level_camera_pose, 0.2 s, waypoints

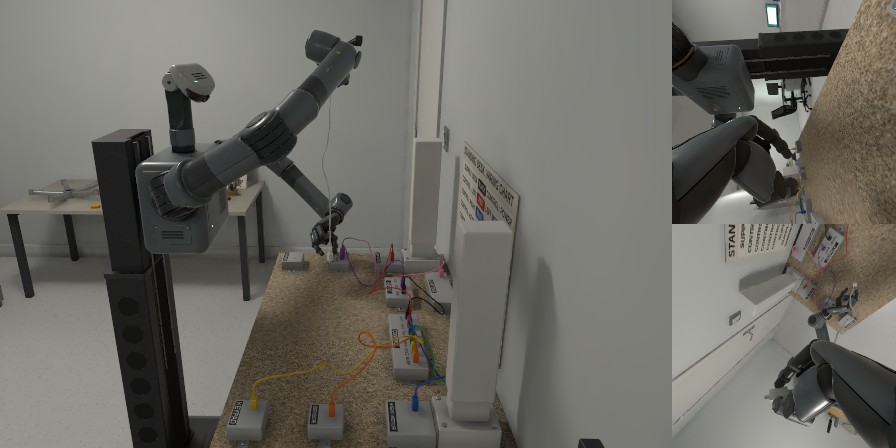R 20 81 1596, 12 -26 96, 13 96 24, 3, tips 15 32 123, 24 58 125, 6 45 63, -14 43 56. L -29 669 1620, 29 53 -80, 87 21 45, 16, tips 17 -24 124, 25 -68 125, 6 -44 75, -13 -41 66. Base. Camera 808, 0 34 94, 100 0 0
R505520649512474596513596524003t500500500i500500500m500500500r500500500 L493667655529553420587521545016t500500500i500500500m500500500r500500500 B500500500

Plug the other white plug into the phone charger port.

R505520649512474596513596524000t503509498i499490497 L492667654533552421585520549016m500500499r500499500
